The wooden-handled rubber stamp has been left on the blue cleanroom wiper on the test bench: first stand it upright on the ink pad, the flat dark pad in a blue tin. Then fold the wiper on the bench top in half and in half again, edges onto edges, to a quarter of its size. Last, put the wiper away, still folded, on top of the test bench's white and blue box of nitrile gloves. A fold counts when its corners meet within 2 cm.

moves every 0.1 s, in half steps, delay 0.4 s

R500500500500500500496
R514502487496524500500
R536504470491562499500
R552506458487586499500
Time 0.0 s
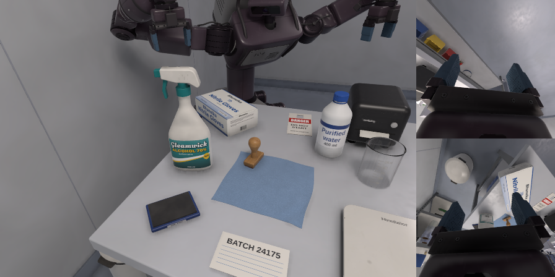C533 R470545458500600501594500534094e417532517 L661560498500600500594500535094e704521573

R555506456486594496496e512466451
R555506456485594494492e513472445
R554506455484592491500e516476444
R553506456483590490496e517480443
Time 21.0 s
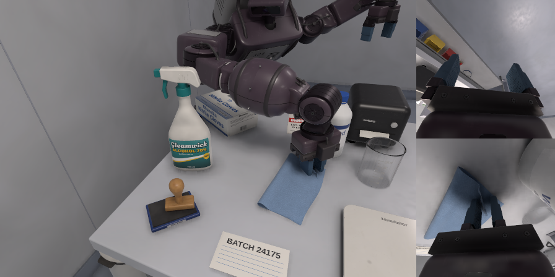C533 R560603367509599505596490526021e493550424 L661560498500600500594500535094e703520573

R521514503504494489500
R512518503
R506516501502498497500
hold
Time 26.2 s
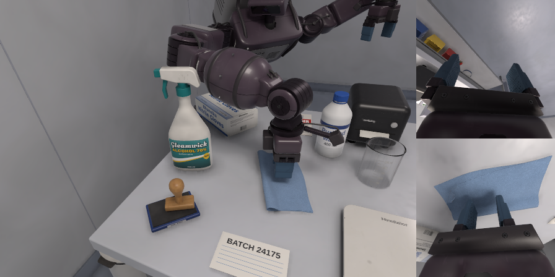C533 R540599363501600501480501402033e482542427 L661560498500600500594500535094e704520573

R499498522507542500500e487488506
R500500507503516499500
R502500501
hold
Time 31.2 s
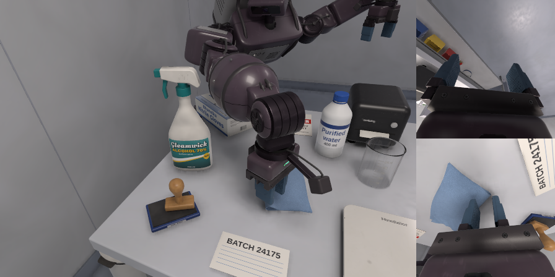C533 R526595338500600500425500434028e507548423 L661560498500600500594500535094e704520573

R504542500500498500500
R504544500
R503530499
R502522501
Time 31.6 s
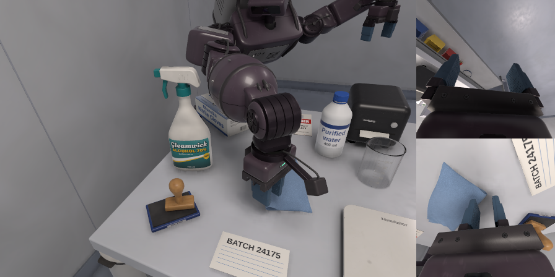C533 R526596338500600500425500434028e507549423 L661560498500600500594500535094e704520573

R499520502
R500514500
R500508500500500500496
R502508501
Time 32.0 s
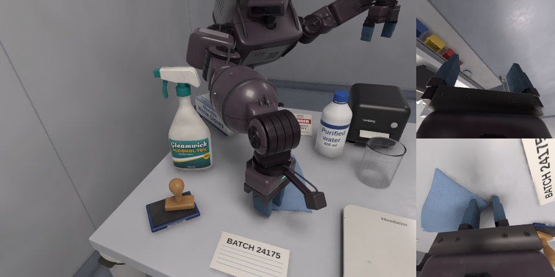C533 R527604338500600500426500433028e508553422 L661560498500600500594500535094e703520573

R502508501501500503493
R503508502
R505508503500500500489
R501508503500500500500
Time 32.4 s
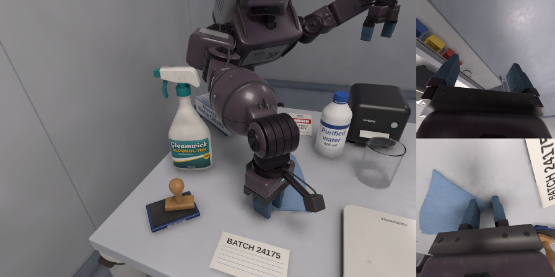C533 R527605338501600500426500433027e507553422 L661560498500600500594500535094e704520573

R501508503500500500495
R505508503
R503508502501500503497
R505508503
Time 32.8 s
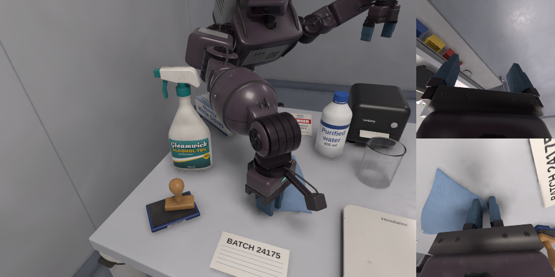C533 R527605339501600500425500433016e505553422 L661560498500600500594500535094e704520573

R503508502502500501497
R502508504
R502508504500500500500
R504508505
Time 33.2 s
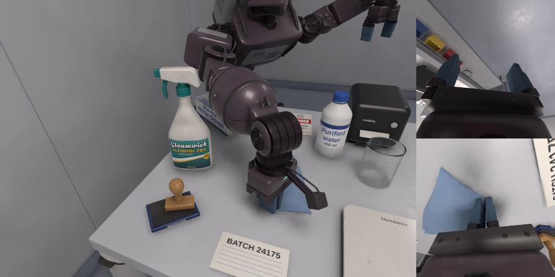C533 R528605339500600500425500433006e504552422 L661560498500600500594500535094e704520573

hold
R503506502
hold
hold
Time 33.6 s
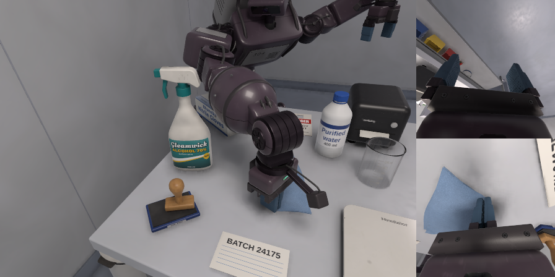C533 R529605340500600500425500433002e503552423 L661560498500600500594500535094e704520573

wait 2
R502504501
R503496502
R507484504
R506476506
R505474507
R502486504
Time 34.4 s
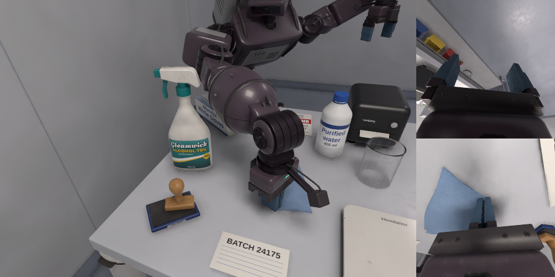C533 R529604340500600500425500433002e502551423 L661560498500600500594500535094e704520573

hold
hold
hold
R516492516500488500500
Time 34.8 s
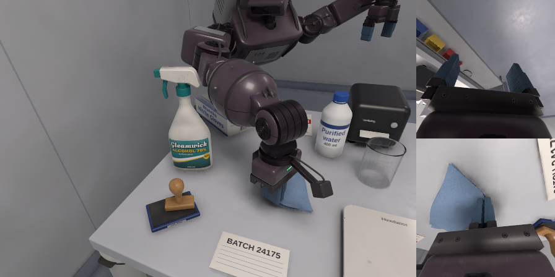C533 R530600341500600500425500433002e500548423 L661560498500600500594500535094e703520573

R530486531500476500500
R533484542500468500500
R530488545500464500500
R527492545500458500500
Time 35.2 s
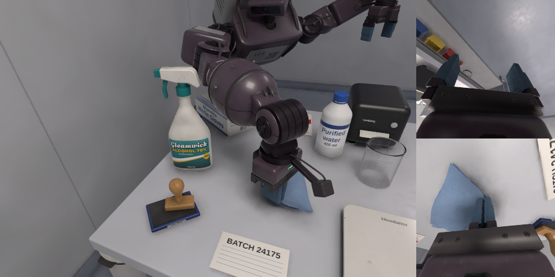C533 R532599342500600500427500431002e499548423 L661560498500600500594500535094e703520573

R524492546500454500500
R519494548500452500500
R513496546502452501500
R505496544502452501500e469486510
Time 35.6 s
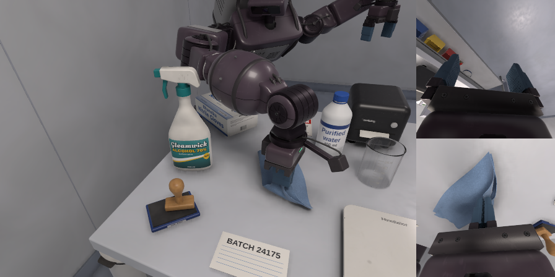C533 R538597352500600500448499415002e491543425 L661560498500600500594500535094e704520573

R501496542501452498500e466486511
R497496542501454498500
R495498541500454500500
R490498538502452501500
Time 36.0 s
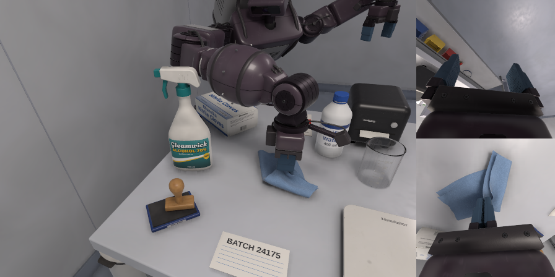C533 R541595362499600500481500402002e483541427 L661560498500600500594500535094e704520573

R487500534502452501500
R481502528500452500500
R479504525500452500500
R475504523500454500500
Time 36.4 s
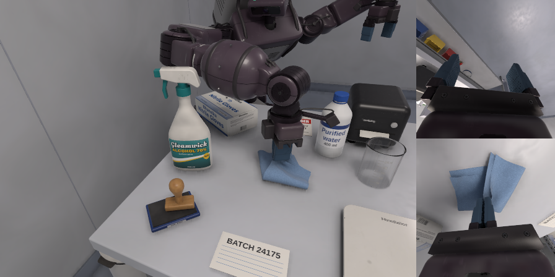C533 R540595369500600499511499401002e478540429 L661560498500600500594500535094e703520573

R476504521502456501500
R484504512502472501500
R495502504
hold
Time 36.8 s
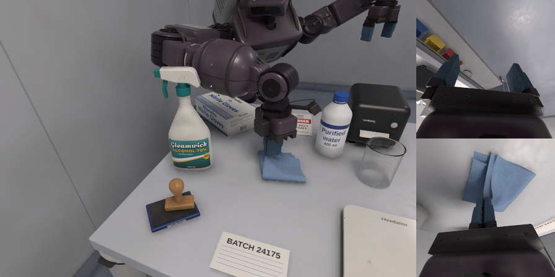C533 R536595375500600500545500411002e471540431 L661560498500600500594500535094e703520573

hold
hold
R501510505e499494502
R501520510
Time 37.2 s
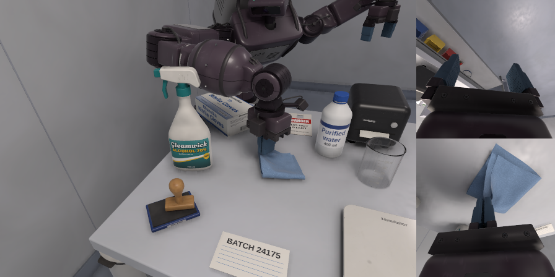C533 R533596378499600500559500419002e467540433 L661560498500600500594500535094e703520573

R500524512
R499526509
R500526507
R500524507
R501516505
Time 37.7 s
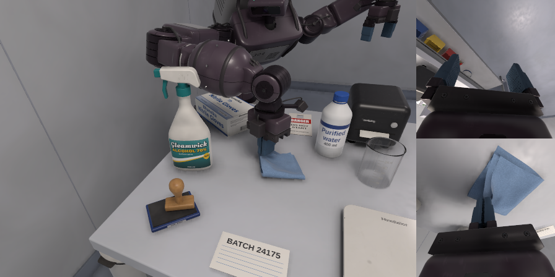C533 R533598379500600500559500419002e467540433 L661560498500600500594500535094e703520573

hold
R500500500
hold
R500500500500500500519
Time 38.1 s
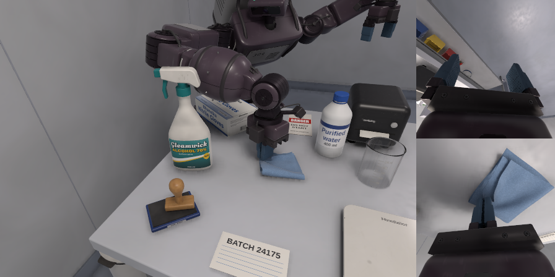C533 R533603381500600500559500419002e466541433 L661560498500600500594500535094e703520573

hold
hold
hold
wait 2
R500498500
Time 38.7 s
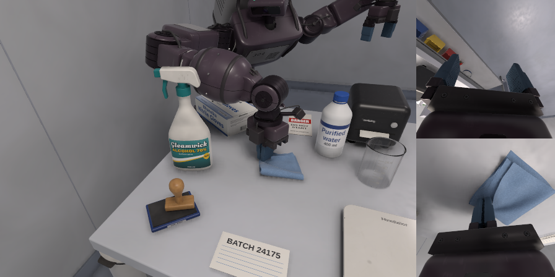C533 R533604381500600500558500419002e466541433 L661560498500600500594500535094e703520573

R495490504
R492480509
R488486516
R489498519
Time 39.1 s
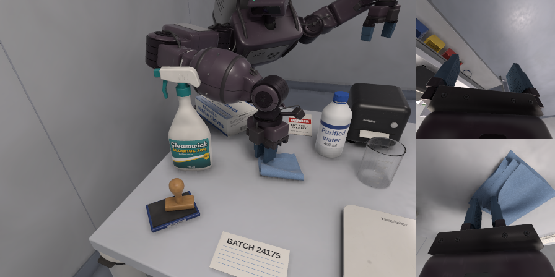C533 R533604381500600500559500419021e466541433 L661560498500600500594500535094e703520573

R488510516
R491514511
R493518508
R496516502
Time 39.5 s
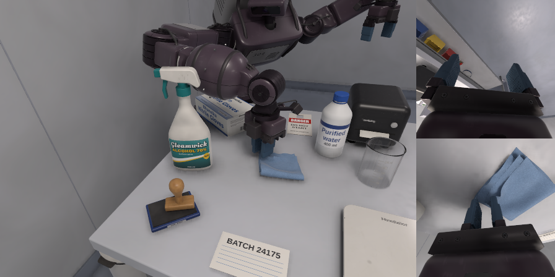C533 R531601384500600500558500419021e463540435 L661560498500600500594500535094e703520573

hold
R500502500
hold
hold
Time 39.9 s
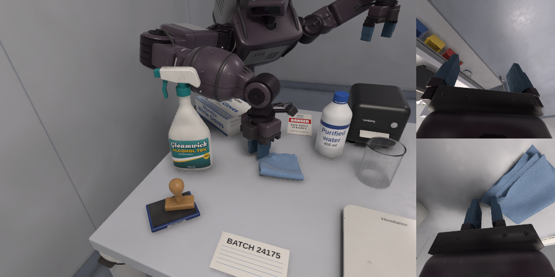C533 R530604385499600500559501419021e461541436 L661560498500600500594500535094e703520573

hold
R500476500
R501454498500496500503
R503446488500474500500
R504456477500448500506e516488493
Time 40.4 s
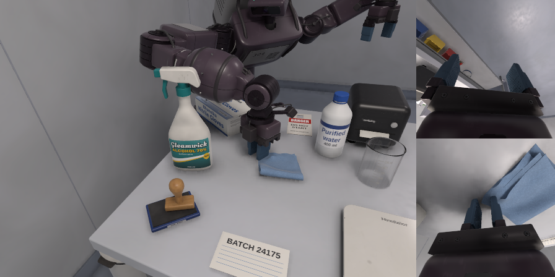C533 R530605385500600500559500419021e461541436 L661560498500600500594500535094e703520573

R506472466500432500500e518490492
R505480464500426500503e523496488
R503486463500424500500e524502486
R502490464500428500500e524502486
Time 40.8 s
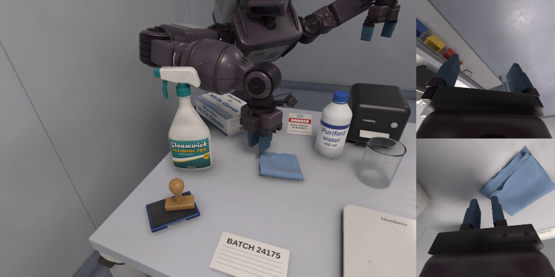C533 R530595383500600500573500431027e462539436 L661560498500600500594500535094e703520573

R503494479500454500500e513502494
R502496492
hold
hold
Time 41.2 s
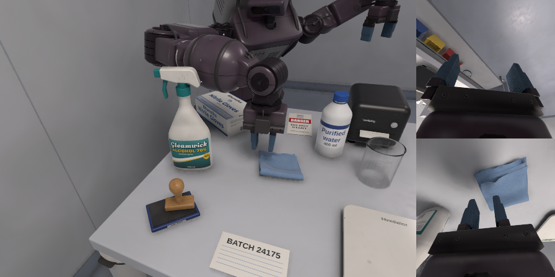C533 R531592376500600500596500472030e466538434 L661560498500600500594500535094e704520573

hold
hold
R510514478500504500500
R522530457500506500500
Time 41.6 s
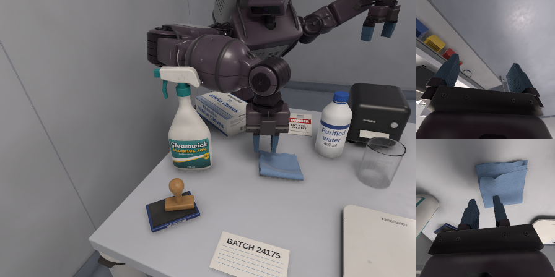C533 R531591374500600501599500485030e468539433 L661560498500600500594500535094e704520573

R529540450500506500500
R524536454500506500500
R515530470
R506528485497502501500
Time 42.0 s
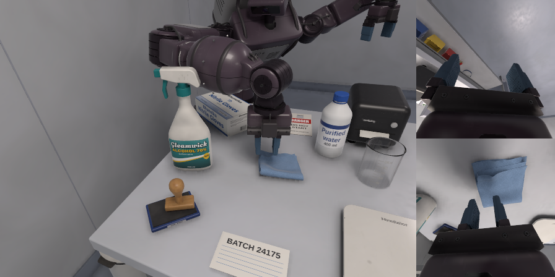C533 R534594370500600501599500483030e472540431 L661560498500600500594500535094e704520573

R500522496
R499516502
hold
R501504505
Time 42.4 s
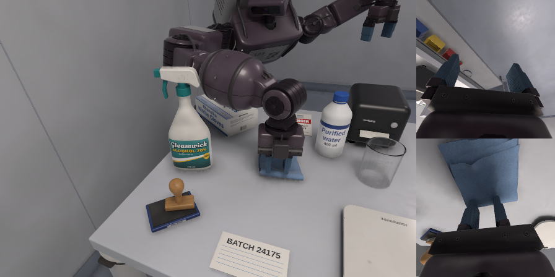C533 R537601363500600500598500480030e480545427 L661560498500600500594500535094e703520573

R502500508
R502500513
R502500513
R505500512
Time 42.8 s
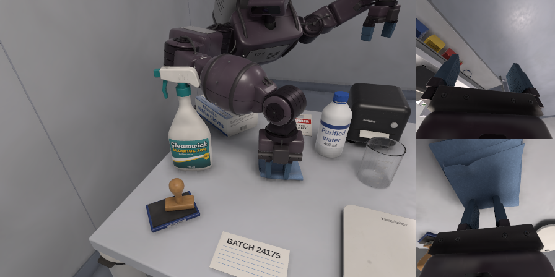C533 R537603364500600500598500480030e479545427 L661560498500600500594500535094e704520573

R502500508
R501498505
R501486503
R500472504
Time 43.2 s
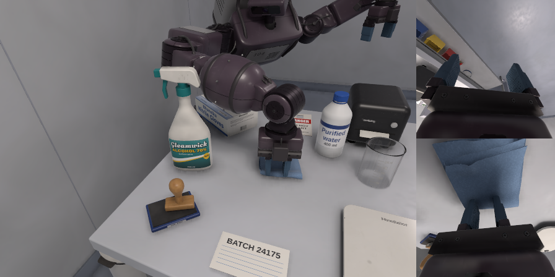C533 R538603366500600500598500480030e478545428 L661560498500600500594500535094e704520573

R489464515
R479464529502498501500
R470466540502494501500e454474524
R468470544500494500500
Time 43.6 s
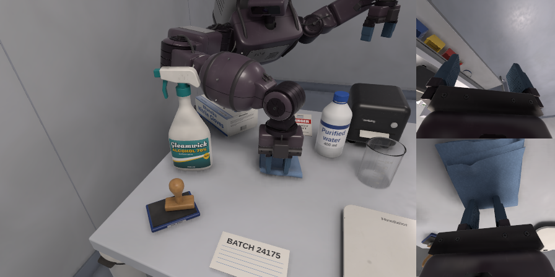C533 R538601367500600500598500480030e477545428 L661560498500600500594500535094e704520573

R478482531
hold
hold
L500500500
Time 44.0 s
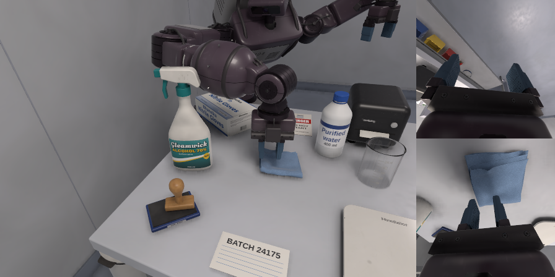C533 R532593375500600500599500483030e468539433 L661560498500600500594500535094e704520573

hold
hold
R503524502500504500500
R504548505500508500500
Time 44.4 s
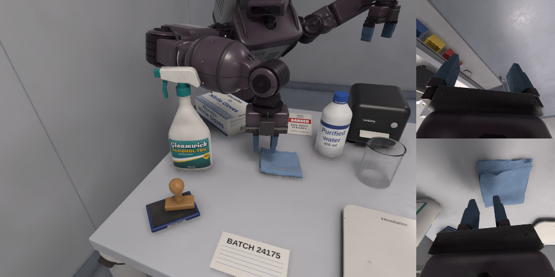C533 R531593376499600500599500483030e466539433 L661560498500600500594500535094e704520573

R503550506500508500500
R502538504
R502528501
R500528500
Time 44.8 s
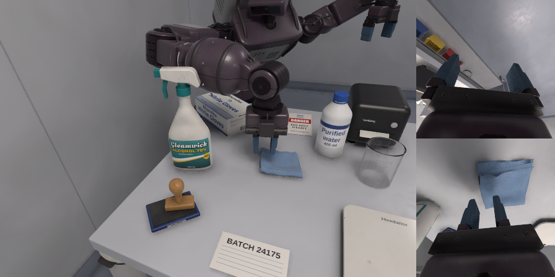C533 R532597376500600500598500480030e467541433 L661560498500600500594500535094e703520573

R500518500
R500506500500500500496
R502504501
R503504499500500500491
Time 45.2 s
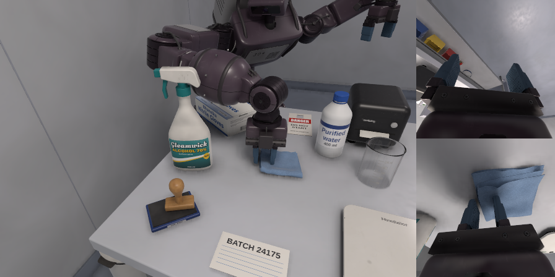C533 R532604377500600500598500478030e467543433 L661560498500600500594500535094e703520573

R505504499
R505504499502500501495
R505504499
R504504498500500500496
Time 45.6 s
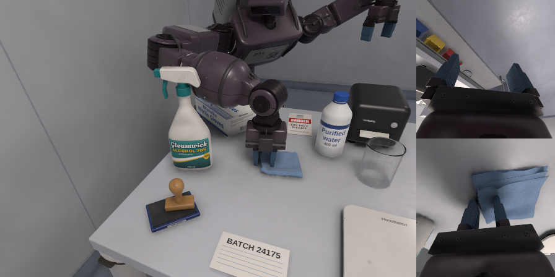C533 R532605377500600500598500478021e467543433 L661560498500600500594500535094e703520573

R505504499
R504504500500500500496
R505504499
R504504498502500501497
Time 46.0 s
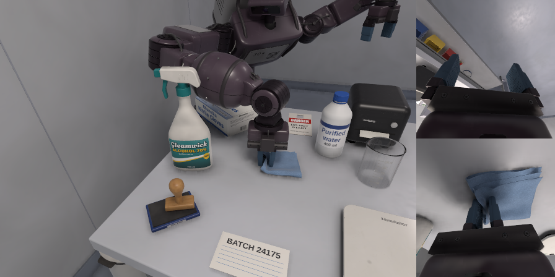C533 R533605377500600500598500478013e468544432 L661560498500600500594500535094e703520573

R504504498
R504504498
R505504499
R505504499
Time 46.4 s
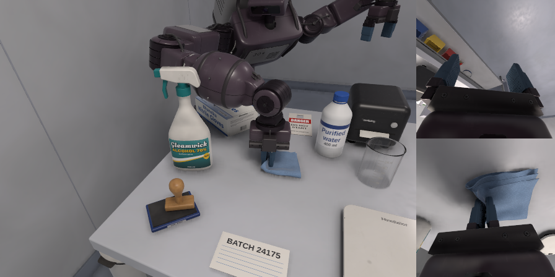C533 R535605376500600500598500478003e469544432 L661560498500600500594500535094e703520573

hold
hold
hold
hold
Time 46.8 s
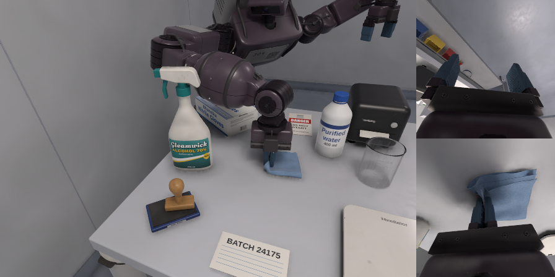C533 R535605376500600501598500478003e470544431 L661560498500600500594500535094e703520573

hold
R502500501
R504488500
R507472500e505486499
R510460499e507478500
R511454497
R514450496
R516444496
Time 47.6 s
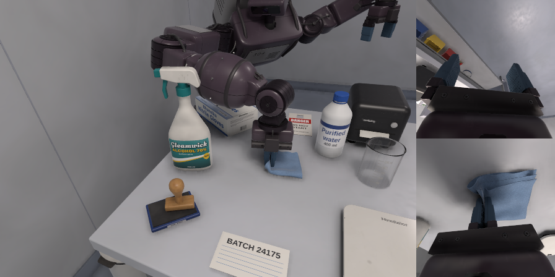C533 R536603376500600501598500478003e470543431 L661560498500600500594500535094e703520573

R516440496
R516440496
R516442496
R518446497
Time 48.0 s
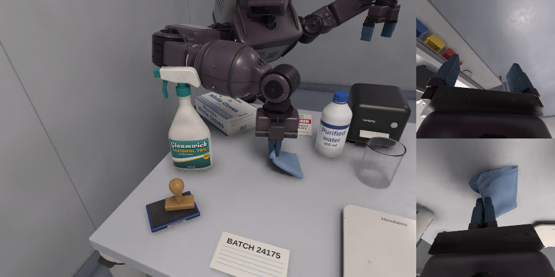C533 R538593376500600501598500478003e472539431 L661560498500600500594500535094e703520573

R512466500
R503488499
hold
hold
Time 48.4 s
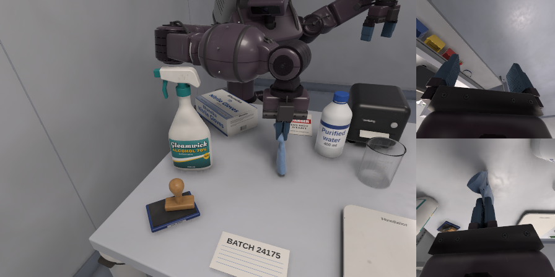C533 R542580375500600500598500478003e476535430 L661560498500600500594500535094e703520573

hold
hold
hold
hold
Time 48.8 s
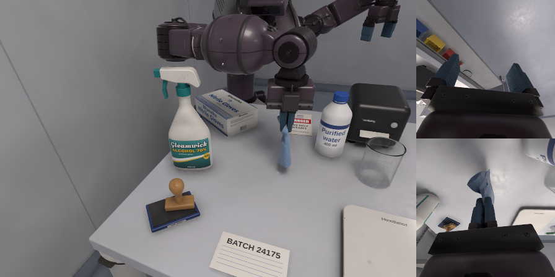C533 R543578374500600501598500478003e476535430 L661560498500600500594500535094e703520573

hold
hold
hold
hold
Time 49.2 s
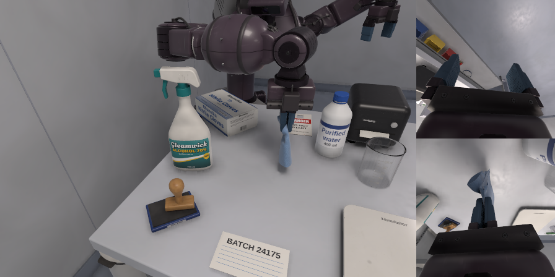C533 R543577374500600500598500478003e476535430 L661560498500600500594500535094e703520573

hold
hold
R500496504500498500500
R492478526501492498500
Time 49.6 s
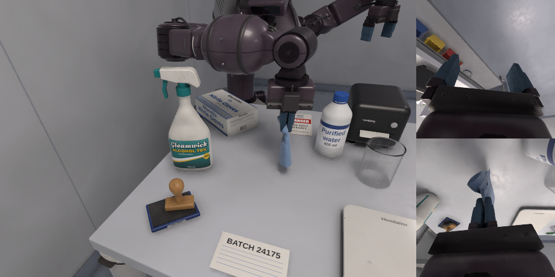C533 R543578374500600500598500478003e476535430 L661560498500600500594500535094e703520573

R484458548501488494500
R480446560501484494500e449478528
R480448562503482495500e454476529
R479456564504480493500
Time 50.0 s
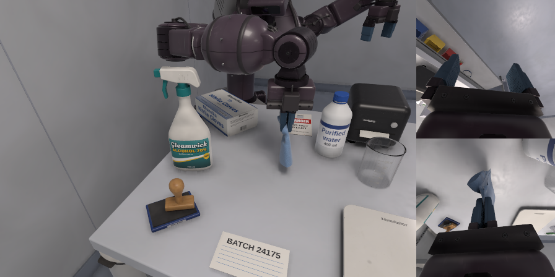C533 R543577375500600501598500479003e476535430 L661560498500600500594500535094e703520573

R477460568505478491500
R473464575505476487500
R472472581506472485500
R466482584504468484500
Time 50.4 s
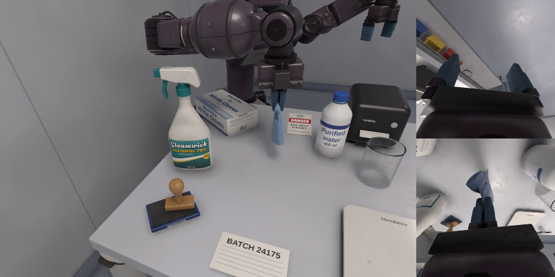C533 R539566388504600502600496491003e464530437 L661560498499600500594500535094e703520573

R466490584505466482500
R465492586504468481500
R465496586504470481500
R465500581504472481500
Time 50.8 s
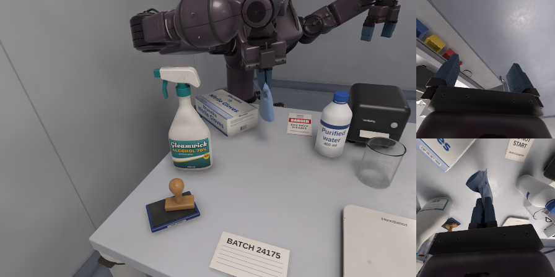C533 R533560404512599507599487510003e451530445 L661560498500600500594500535094e703520573

R466504575503476483500
R467508569502480485500
R467510566504484486500
R465512565504486486500
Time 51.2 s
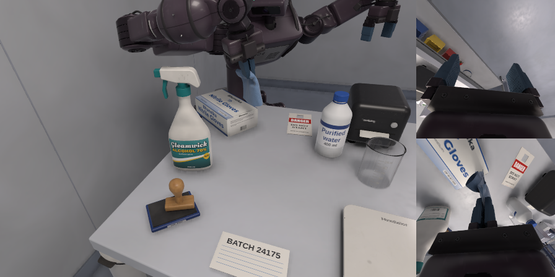C533 R526558419522597512593476529003e441531454 L661560498500600500594500535094e703520573

R468510560503488488500e459514567
R480506539502492492500
hold
hold
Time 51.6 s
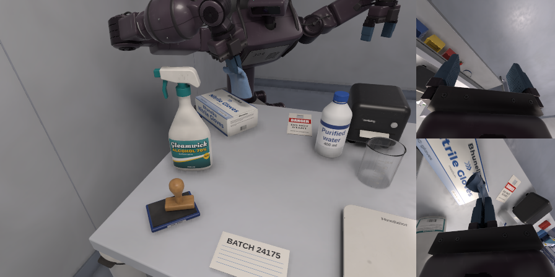C533 R518560436531593518583464542003e428533472 L661560498500600500594500535094e703520573

R501500498
hold
hold
hold
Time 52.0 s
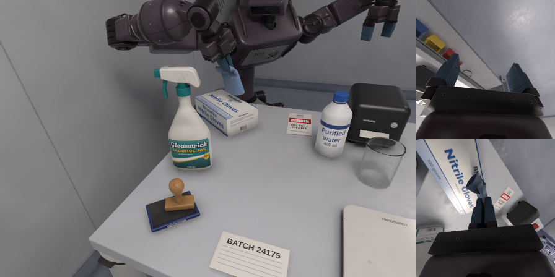C533 R514561443535591521579459546003e425534478 L661560498500600500594500535094e703520573

hold
R509516505
R517534510
R514544508
